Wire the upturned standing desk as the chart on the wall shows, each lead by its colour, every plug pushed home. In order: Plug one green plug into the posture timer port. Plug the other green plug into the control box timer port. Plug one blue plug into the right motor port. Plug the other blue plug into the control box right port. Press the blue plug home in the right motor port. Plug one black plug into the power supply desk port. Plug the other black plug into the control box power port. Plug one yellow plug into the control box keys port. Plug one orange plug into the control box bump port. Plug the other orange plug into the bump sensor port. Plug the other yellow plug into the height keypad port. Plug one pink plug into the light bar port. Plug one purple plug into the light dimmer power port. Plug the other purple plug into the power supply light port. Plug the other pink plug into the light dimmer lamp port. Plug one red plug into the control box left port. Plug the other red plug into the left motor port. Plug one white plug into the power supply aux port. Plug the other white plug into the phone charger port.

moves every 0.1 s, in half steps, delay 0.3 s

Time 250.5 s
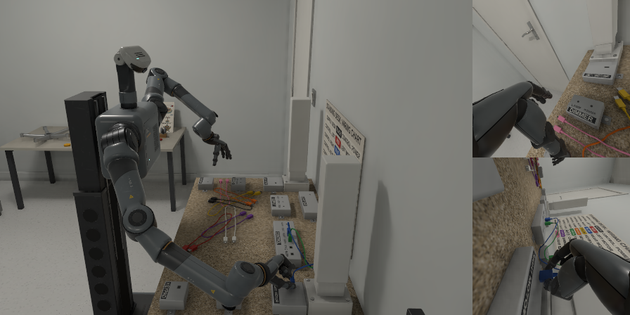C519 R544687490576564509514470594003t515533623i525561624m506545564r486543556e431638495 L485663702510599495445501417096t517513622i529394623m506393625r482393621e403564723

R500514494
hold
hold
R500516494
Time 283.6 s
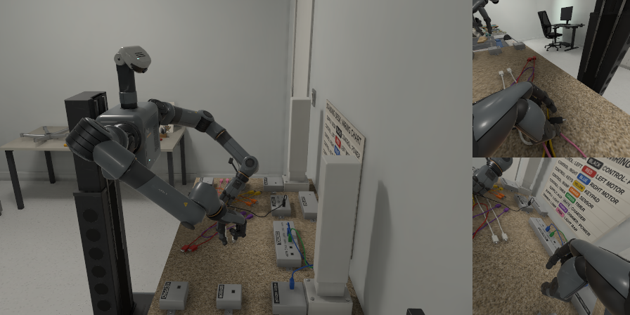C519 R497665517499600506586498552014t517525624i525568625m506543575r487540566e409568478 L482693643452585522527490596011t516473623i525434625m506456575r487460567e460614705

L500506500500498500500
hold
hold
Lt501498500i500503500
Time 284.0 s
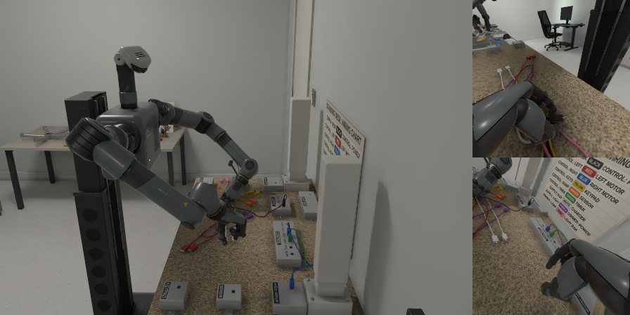C519 R497665517499600506586498552014t517525624i525568625m506543575r487540566e409568478 L482695643452585522527490596011t516473623i525434625m506456575r487460567e460615704

Lt500495500i499505500
Li499506500
Lt500496500i500506500
Lt500496500i499506500
Lt500496500i499506500
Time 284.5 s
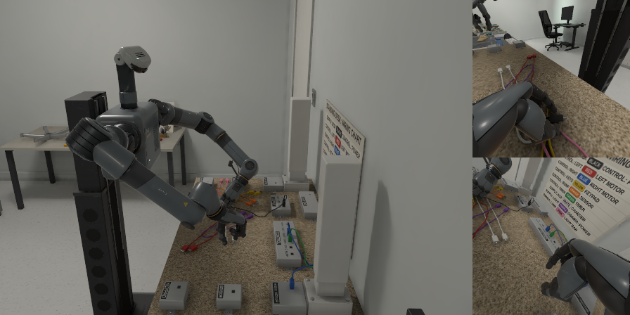C519 R497665517499600506586498552014t517525624i525568625m506543575r487540566e409568478 L482696643452585522526490596008t517471623i525437625m506456575r487460567e460615704

Lt501496499i500506498
Lt501487496i499514494m500500497r500500498
Lt502479493i498521490r500500497
Lt502478493i498521491m500500497
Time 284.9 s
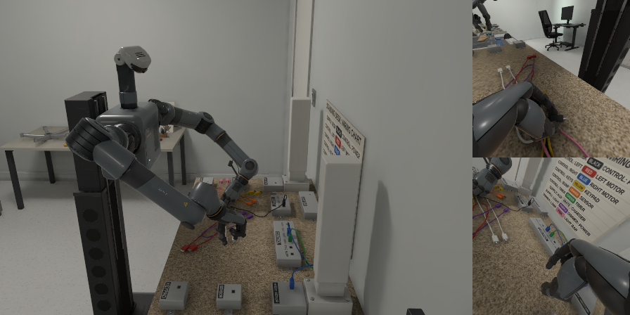C519 R497665517499600506586498552014t517525624i525568625m506543575r487540566e409568478 L482696643452585522526490596003t517469624i524442626m506456575r487460567e460615704

Lm500500497r500500497
Lm500500497r500500497
Lm500500497r500500497
Li498521490m500500497r500500497
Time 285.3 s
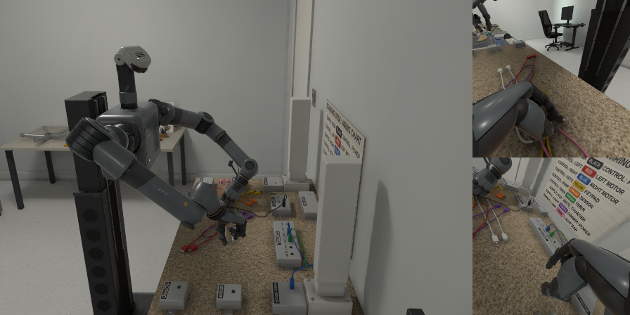C519 R497665517499600506586498552014t517525624i525568625m506543575r487540566e409568478 L482696643452585522526490596000t515467623i524444625m506456572r487460564e460615704

hold
Lm500500497r500499497
L500496500
L500490500
L500482500m500499498r500499499
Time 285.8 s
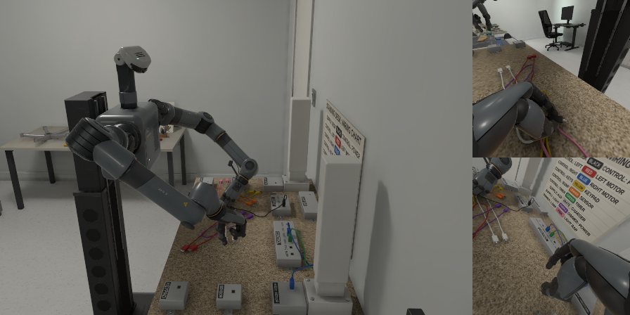C519 R497665517499600506586497552014t517525624i525568625m506543575r487540566e409568478 L482695643452585522526490596000t514466623i524444625m506456568r487460560e460615704

L500480500
L500486500
hold
hold
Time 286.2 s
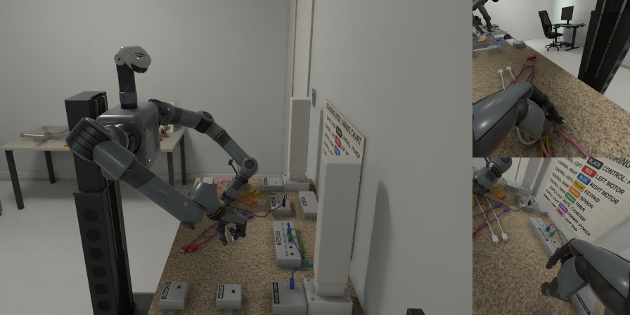C519 R497665517499600506586498552014t517525624i525568625m506543575r487540566e409568478 L482693643452585522526490596000t513466623i524444625m506456565r487459557e460614705

hold
hold
hold
hold
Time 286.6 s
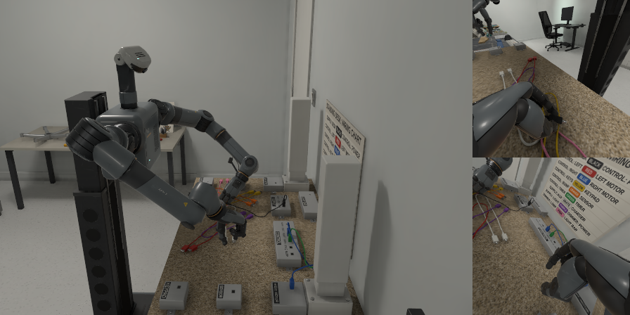C519 R497665517499600506586498552014t517525624i525568625m506543575r487540566e409568478 L482692643452585522526490596000t513465623i524445625m506455564r487458557e460613706

hold
hold
hold
hold
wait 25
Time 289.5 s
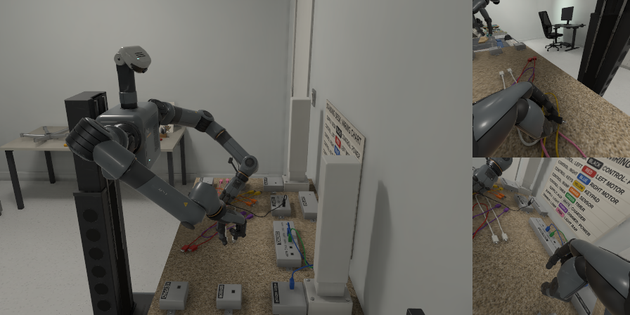C519 R497665517499600506586498552014t517525624i525568625m506543575r487540566e409568478 L482692643452585522526490596000t512465623i524445625m506455564r487458557e460613706

hold
hold
hold
hold
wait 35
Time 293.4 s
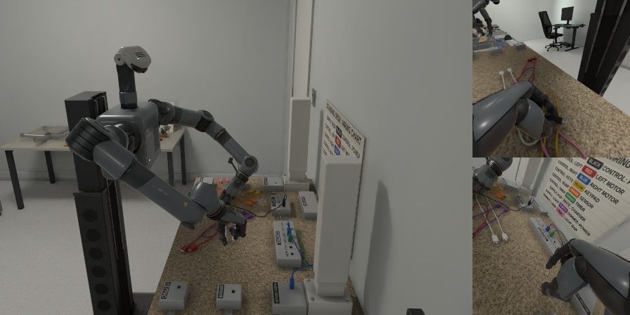C519 R497665517499600506586498552014t517525624i525568625m506543575r487540566e409568478 L482692643452585522526490596000t512465623i524445625m506455564r487458557e460613706

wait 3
L500484500
L502466499
L509448496
L515434490
L528426478499500498500
L537426469497500497500
L543434462492498490500
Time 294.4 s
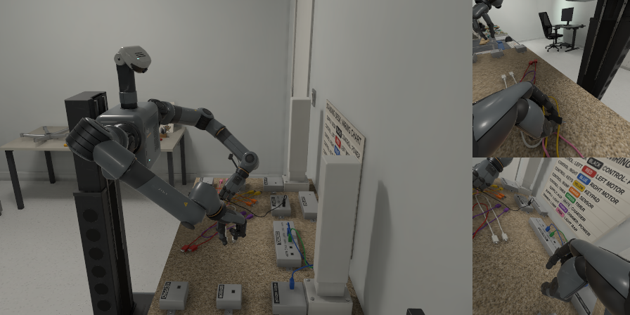C519 R497665517499600506586498552014t517525624i525568625m506543575r487540566e409568478 L482687642452585522526490596000t512465623i524445625m506455564r487458557e460610707

L549444460485496482500
L547456460481494477500
L542468465480492476500
L540476470481490473500
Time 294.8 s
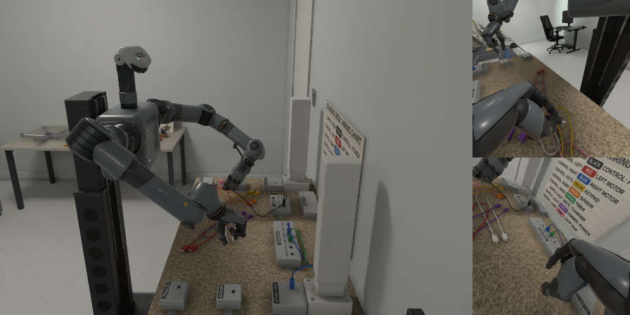C519 R497665517499600506586498552014t517525624i525568625m506543575r487540566e409568478 L489672637454586520526491596000t512465623i524445625m506455564r487458557e463605705

L539482472481488473500
L536486476481488473500
L532488477481488473500
L531490475482488475500
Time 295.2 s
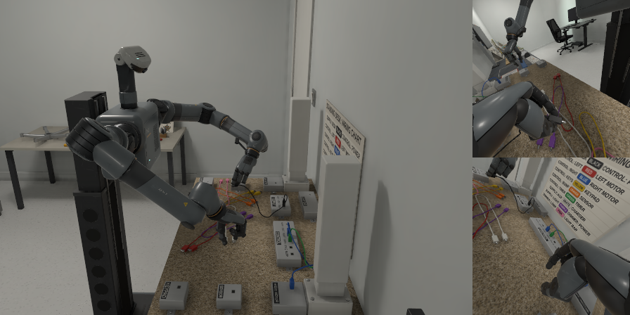C519 R497665517499600506586498552014t517525624i525568625m506543575r487540566e409568478 L500663627471596504519502598000t512465623i524445625m506455564r487458557e463604706

L529492474482486475500
L530492473483486472500
L530494473483486472500
L530498473484484474500
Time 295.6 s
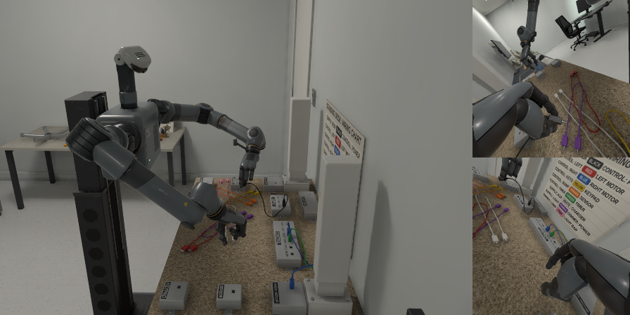C519 R497665517499600506586498552014t517525624i525568625m506543575r487540566e409568478 L508661621490599489512513599000t512465623i524445625m506455564r487458557e460605709

L531498475485484473500
L531500475487484473500
L531500475487482473500
L530504473487482473500
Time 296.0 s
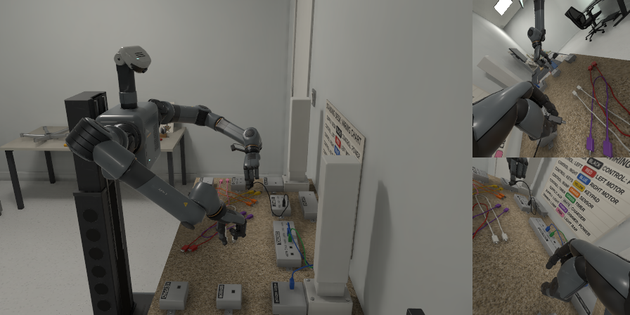C519 R497665517499600506586497552014t517525624i525568625m506543575r487540566e409568478 L515660615511597476504523597000t512465623i524445625m506455564r487458557e457608710

L532506471487482473500
L533508470489482472500
L533510470489482472500
L535514467492482473500
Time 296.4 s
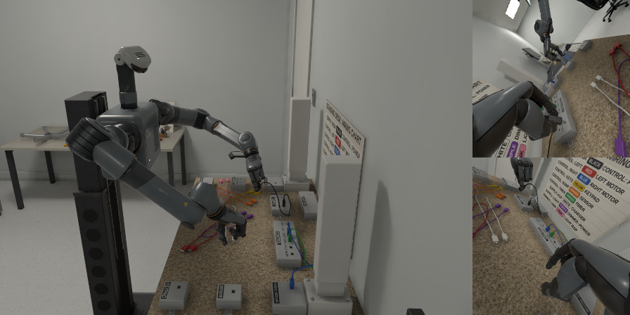C519 R497665517499600506586497552014t517525624i525568625m506543575r487540566e409568478 L523660609533590470498532595000t512465623i524445625m506455564r487458557e455613711

L536516465492480473500
L539518461492480473500
L542524460494480474500
L551534455495482476500
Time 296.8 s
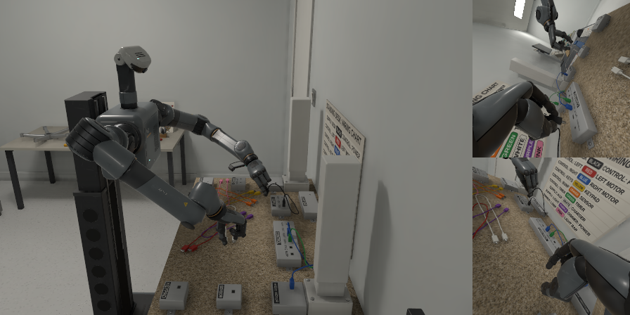C519 R497665517499600506586498552014t517525624i525568625m506543575r487540566e409568478 L530662603551580469493540591000t511465623i524445625m506455564r487458557e455620707

L557542452497488480500
L547554460498492490500
L534558476501496497500
L518552486
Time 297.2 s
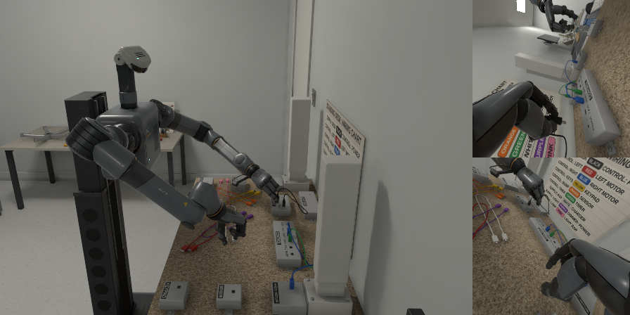C519 R497665517499600506586498552014t517525624i525568625m506543575r487540566e409568478 L541667593571565474488547587000t511465623i524445625m506455564r487458557e458628698

L508542493
L501524497
L500508500
hold
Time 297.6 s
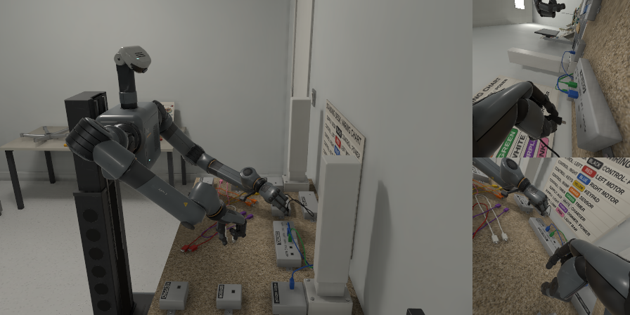C519 R497665517499600506586498552014t517525624i525568625m506543575r487540566e409568478 L549678586575562477487548587000t511465623i524446625m506455564r487458557e449650678

hold
hold
hold
L500500500
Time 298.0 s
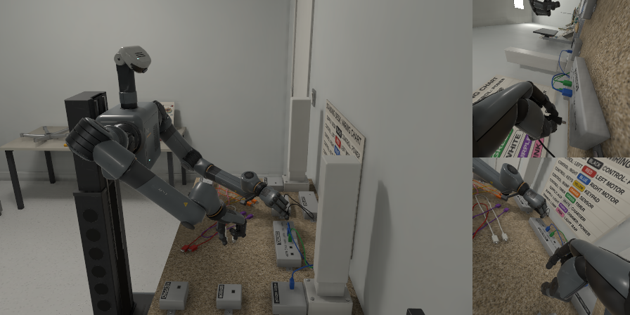C519 R497665517499600506586498552014t517525624i525568625m506543575r487540566e409568478 L550682586575562477487548587000t511465623i524446625m506455564r487458557e447653674

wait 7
L500502500496500500500
L500506500493500498500t508480493r500499499
L498512501490498497500
L500514504490498495500
L500512504490498495500
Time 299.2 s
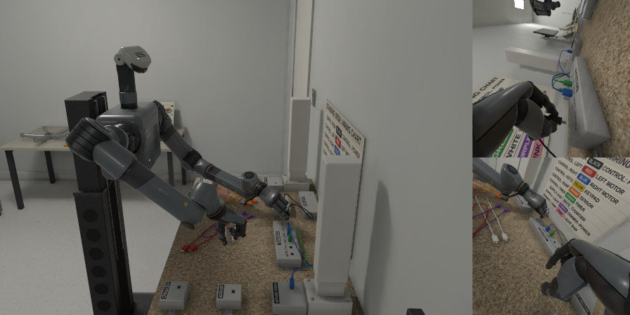C519 R497665517499600506586498552014t517525624i525568625m506543575r487540566e409568478 L550682586575562476487549586000t511465623i524446625m506455564r487458557e446654673

L501508502490498497500
L501506502
hold
hold
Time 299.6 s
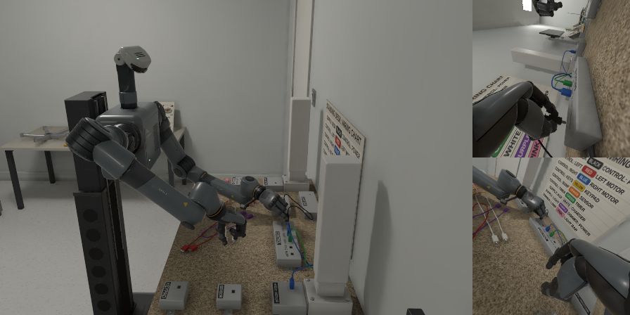C519 R497665517499600506586498552014t517525624i525568625m506543575r487540566e409568478 L550684586576558472488556582000t512465623i524445625m506455564r486457556e439659664

hold
L497500499504500499500
L497502499505500496500
L497504499
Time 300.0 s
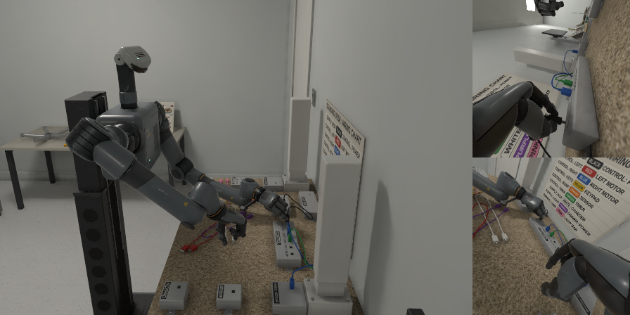C519 R497665517499600506586498552014t517525624i525568625m506543575r487540566e409568478 L550685586577557471488558581000t512465623i524445625m506455564r486457556e437660661

L498504501
L498504501
L500506500
L500506500
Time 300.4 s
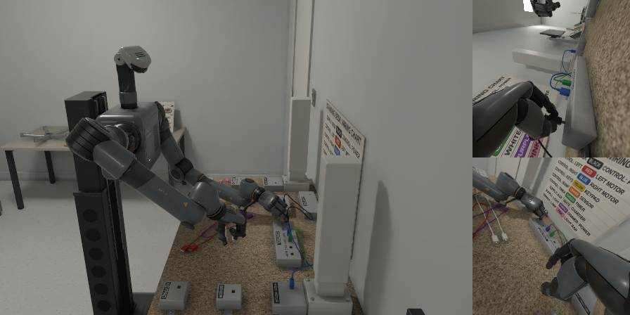C519 R497665517499600506586497552014t517525624i525568625m506543575r487540566e409568478 L550685586578556472489556582000t511465623i524445625m506455564r486457556e437660661

hold
hold
L501506502t509477491i498524488
L501508502t510470486i497531482
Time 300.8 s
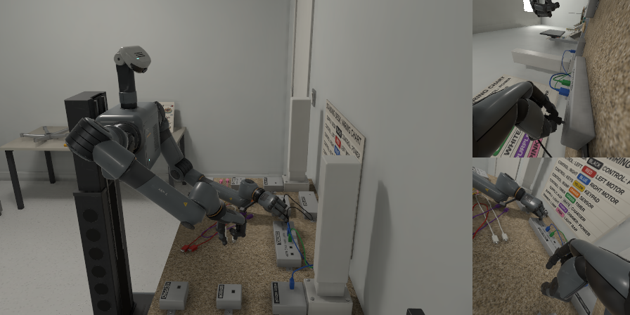C519 R497665517499600506586497552014t517525624i525568625m506543575r487540566e409568478 L549686586578556472489556582000t511465623i524445625m506455564r486457556e436660660

L501510504t510469486i497532481
L502512506
L503514507t512471487
L503514507
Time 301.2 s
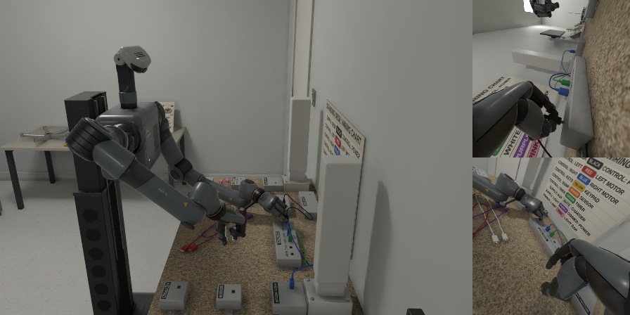C519 R497665517499600506586497552014t517525624i525568625m506543575r487540566e409568478 L549686586578556472489556582000t510463622i524445625m506455564r486457556e436660660

L503516507
L505518509
L505520509
L505522509
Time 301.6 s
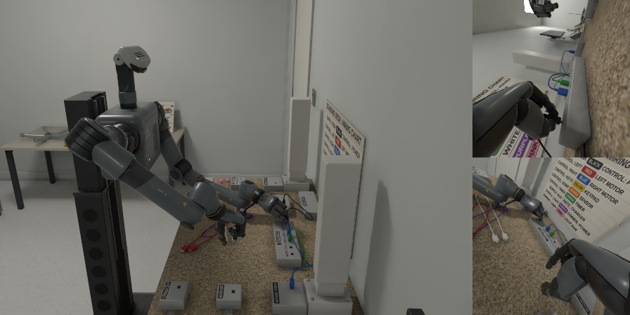C519 R496665517499600506586497552014t517525624i525568625m506543575r487540566e409568478 L549687586578556471489557582000t510462622i524445625m506455564r486457556e436661659

L506520510
L505518509
hold
L504518509
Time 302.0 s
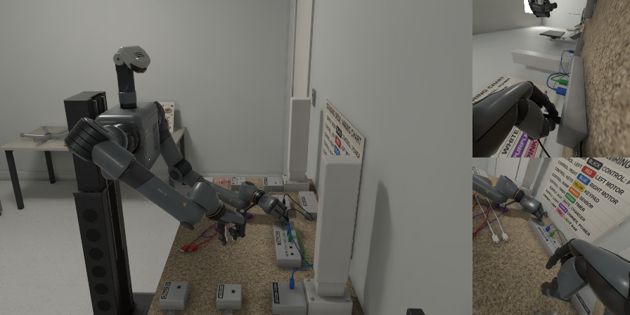C519 R496665517499600506586497552014t517525624i525568625m506543575r487540566e409568478 L549688586578556471490557581000t510462622i524445625m506455564r486457556e436661658

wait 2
L505514507t513473488i497534480
L504512505
L503508503
L503506503
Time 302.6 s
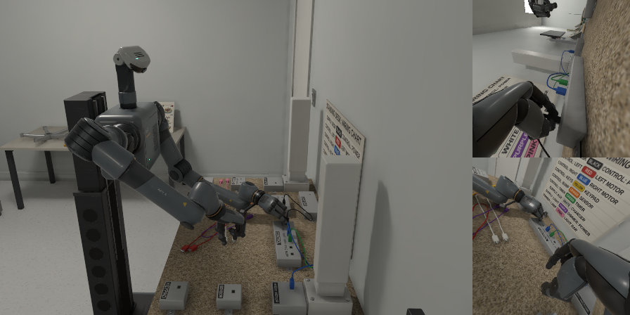C519 R496665517499600506586497552014t517525624i525568625m506543575r487540566e409568478 L549688587578555471490557581000t510461622i524444625m506455564r486457556e436661658

L503506503
hold
hold
L503504503t511477491i498528485
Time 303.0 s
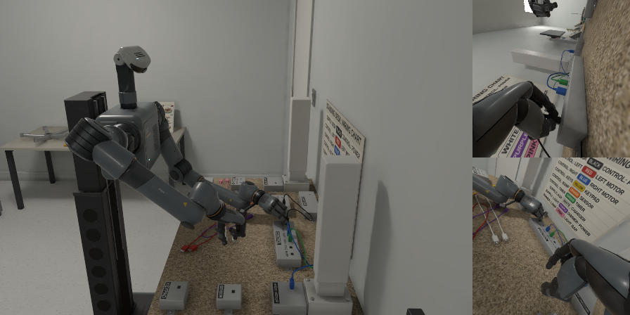C519 R497665517499600506585497552014t517525624i525568625m506543575r487540566e409568478 L550688586578556472489557582000t510462622i524445625m506455564r486457556e436661658

L503502501t504491498i499511496
Lt500501500i500499500
hold
Lt500501500i500498500
Lt501502500i500499500
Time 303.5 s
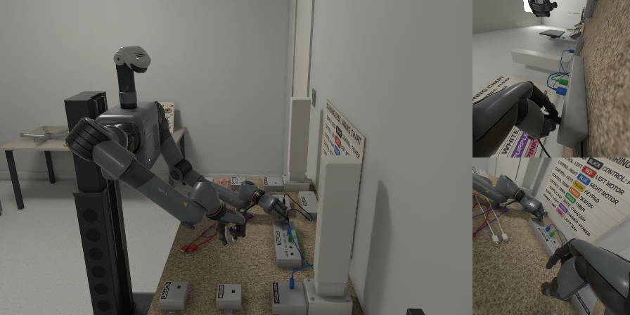C519 R497665517499600506585497552014t517525624i525568625m506543575r487540566e409568478 L550688586578556472489557582000t511463622i524445625m506455564r486457556e436661659

Lt501505500i500495499m500500501r500500501
Lt505510501i501491499m500501505r500501505
Lt505507501i501491499m500502507r500503506
Li500496500m500501507r500502507
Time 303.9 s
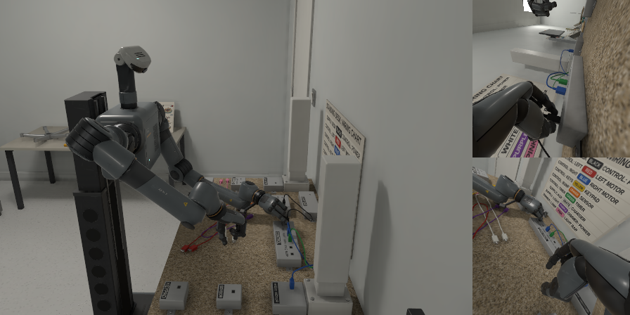C519 R497665517499600506586497552014t517525624i525568625m506543575r487540566e409568478 L550688586578556472488556582000t510465622i525441626m506455564r486457556e436661659

L492500501t505502501i500501500m500500506r500501505
L477496500t505502501r500500504
L458488501t505502501
L442476505
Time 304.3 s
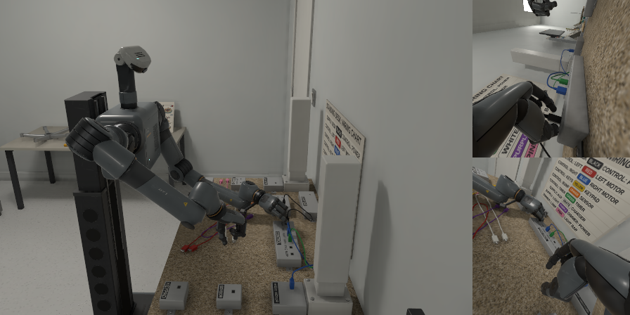C519 R497665517499600506586497552014t517525624i525568625m506543575r487540566e409568478 L550688586578556472489556582010t513471623i525433625m506457569r487459561e436660659

L437464509501504502500t500501500m500500501r500500501
L440456517500512506500t498500500e499478599
L451458523502522510500
L468468523503530514500
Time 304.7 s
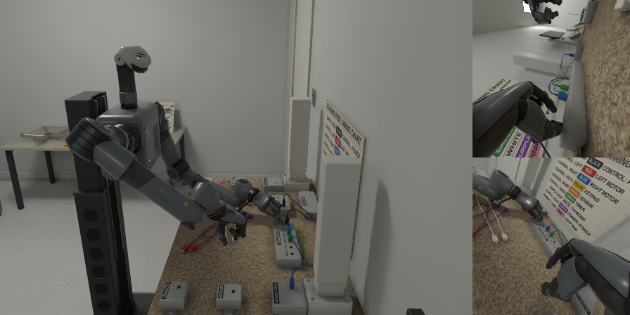C519 R497665517499600506586498552014t517525624i525568625m506543575r487540566e409568478 L542685587578556473488556582011t519473624i525435625m506457574r487460566e431662666

L485476521505532518500
L490480519506532517500
L495482519508532516500
L497484520508534516500
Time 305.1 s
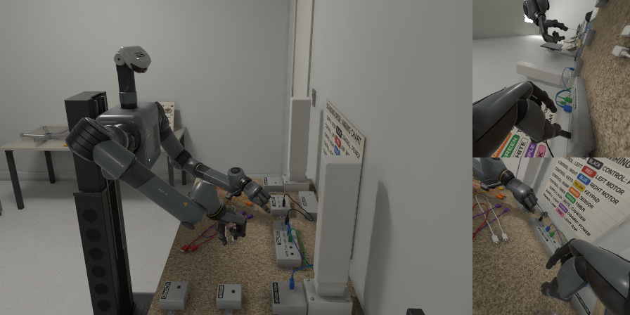C519 R497665517499600506586498552014t517525624i525568625m506543575r487540566e409568478 L531677591570562464496554584011t517473624i525435625m506457575r487460567e434655686

L499484520510534515500
L499486520511532513500
L496488519513530512500
L496488519515530511500
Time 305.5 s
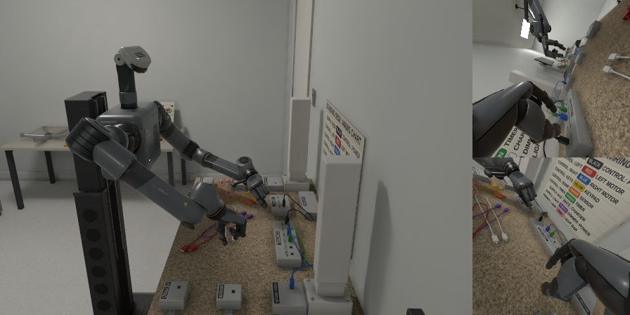C519 R497665517499600506586497552014t517525624i525568625m506543575r487540566e409568478 L528674595554570454508550586011t517473624i525435625m506457575r487460567e444646693

L496490519515532511500
L497490520517530511500
L496492519518530508500
L498492518520530507500
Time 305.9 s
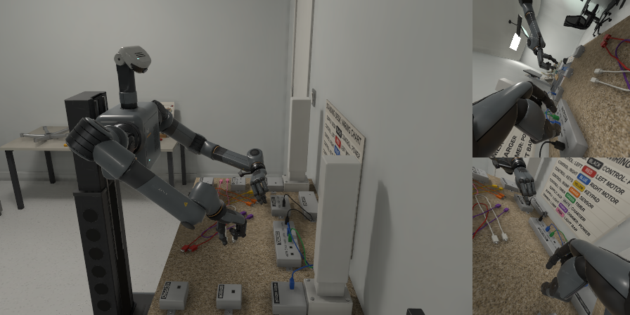C519 R497665517499600506586497552014t517525624i525568625m506543575r487540566e409568478 L527671600534580451526542587011t517473624i525435625m506457575r487460567e453638693

L497492514521530505500
L495490515521530505500
L494492517522528502500
L496492519522528502500
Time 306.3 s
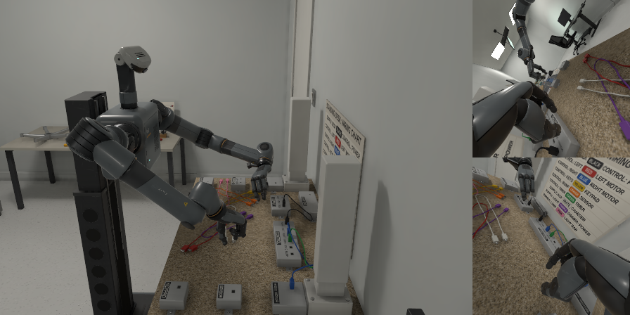C519 R497665517499600506586498552014t517525624i525568625m506543575r487540566e409568478 L526669605518588456543533584011t517473624i525435625m506457575r487460567e462630691

L496492517522528500500
L496492517523528498500
L496494517525528497500
L496494517525526497500
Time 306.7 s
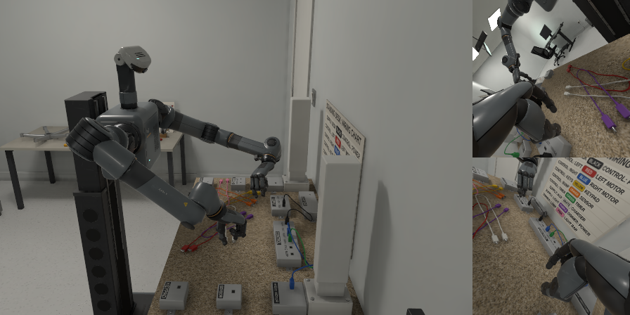C519 R497665517499600506586498552014t517525624i525568625m506543575r487540566e409568478 L525668609509594466558523578011t517473624i525435625m506457575r487460567e470623686

L494494517524526495500
L493494520521528494500
L493496522521528492500
L494496524522526491500
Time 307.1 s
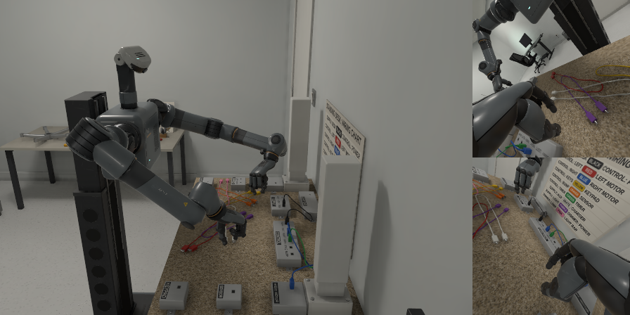C519 R497665517499600506586498552014t517525624i525568625m506543575r487540566e409568478 L524666614505598483575508565011t517473624i525435625m506457575r487460567e475616681

L493496526522526491500
L491498527522528491500
L492498529521528492500
L494498528521528492500
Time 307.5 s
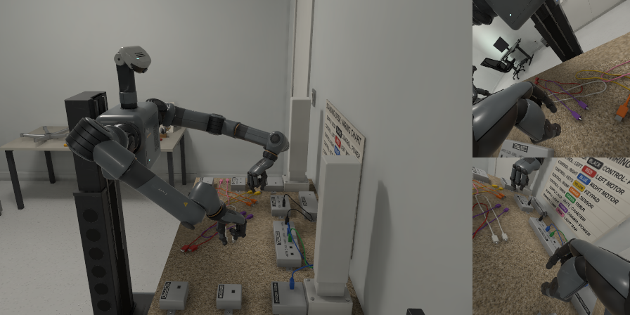C519 R497665517499600506586498552014t517525624i525568625m506543575r487540566e409568478 L523665619508600495586495551011t517473624i525435625m506457575r487460567e477610679

L494500530521528492500
L493502531519530493500e500490504
L493502533519530495500
L492504535520530497500
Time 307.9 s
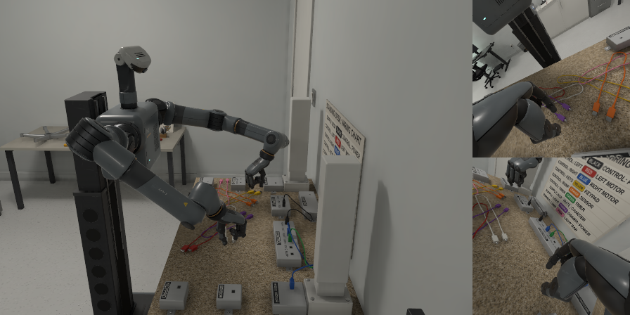C519 R497665517499600506586498552014t517525624i525568625m506543575r487540566e409568478 L522664626515598509594483530011t517473624i525435625m506457575r487460567e479606680

L492502535518530497500
L493502537519530499500e503474507
Re497504499 L494502539520530501500e504464505
L494504539520528501500e505462502
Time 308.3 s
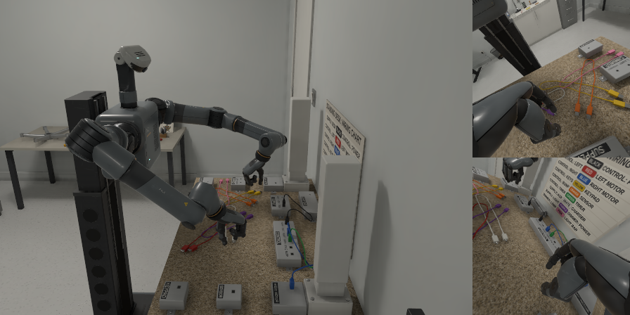C519 R497665517499600506586498552014t517525624i525568625m506543575r487540566e409569478 L522665634525595519597474503011t517473624i525435625m506457575r487460567e479603681

L494506541520528503500e503464501
L494508541521528505500e503466497
L495508543521528505500
L496512545519528505500
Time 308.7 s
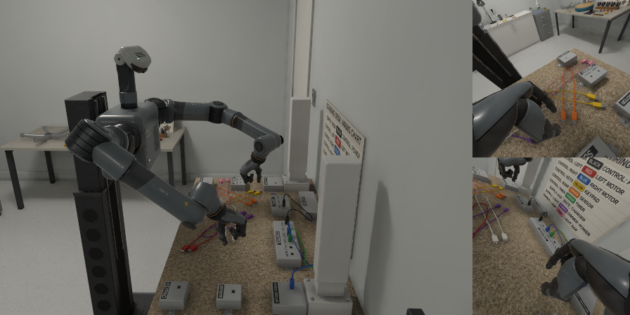C519 R497665517499600506586497552014t517525624i525568625m506543575r487540566e409569478 L521665642530592526594475478011t517473624i525435625m506457575r487460567e479596683

L494514545520530507500
L492514550520530507500
L491518555519528505500
L491524561518528508500
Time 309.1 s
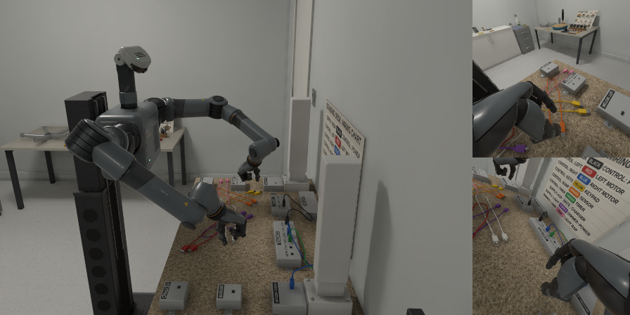C519 R497665517499600506585497552014t517525624i525568625m506543575r487540566e409569478 L521667652534588533588483455011t517473624i525435625m506457575r487460567e479591683

L492534567516526509500
L493548571514518508500
L494558567508510505500
L495562553
